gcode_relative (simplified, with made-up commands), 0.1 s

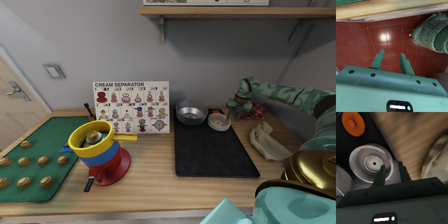R 373 -640 73, 0 0 -100, -77 -64 0, 34. L 402 411 128, 0 0 -100, -77 -64 0, 42. Base. Head -32 38. Camera 145 -46 513, 67 -42 -61, -53 -85 0

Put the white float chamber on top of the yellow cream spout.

T1 G91 G1 X0.2 Y0.8 Z-10.0
